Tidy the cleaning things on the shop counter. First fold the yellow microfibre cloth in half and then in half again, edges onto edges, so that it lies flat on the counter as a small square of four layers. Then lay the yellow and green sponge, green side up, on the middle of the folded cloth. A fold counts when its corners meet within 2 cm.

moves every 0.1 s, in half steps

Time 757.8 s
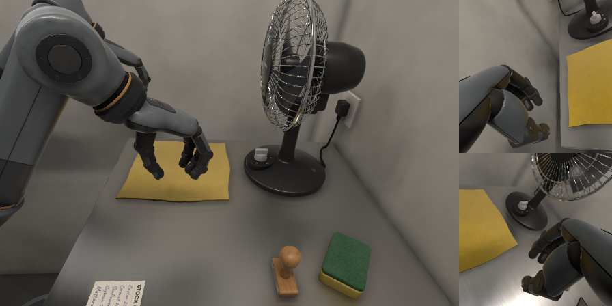C533 R480566336502600501587498550025t517526622i525566624m506569624r485571621e405583304 L441566410501600501413502450026t518475622i525434624m506431624r485429621e345568408

R460536536500524500500t500508499i500496500m500497500r500499500e409498542 L520536494499524498500t500493499i500503499m500502499r500501500e480488535
R460536536499524498500t499497501i500504501m500501500e427498486 L520536492499524498500t499502501i500496501m500498500e480486535
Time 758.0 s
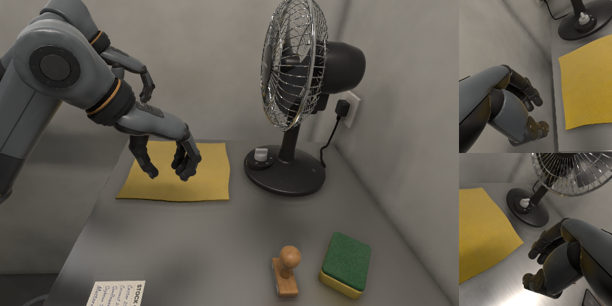C533 R477569340502600501590498544024t517527623i525567624m506569625r485571621e395583310 L443569410502600501410502456026t517475623i525434624m506431624r485429621e343567412

R462538531499524498500e447500449 L521536489501522497500e485492523
R464540530501524497500e461500437 L523536488501522497500
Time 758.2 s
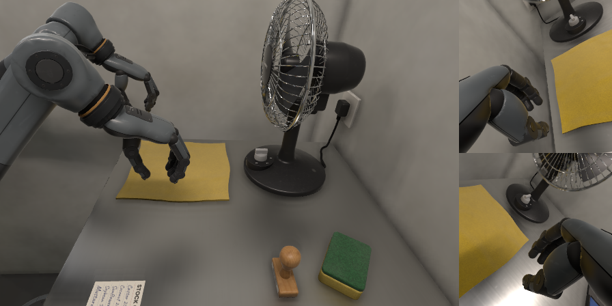C533 R471574344503600500595497532028t517525623i526569625m506569624r485570621e389583305 L446574409503600501406503466028t517475623i526431625m506430624r485430621e342566415

R463540533502524499500e474498437 L523536488499524498500
R462540535502524499500e489496443 L522538491499524498500t500501500i500499500
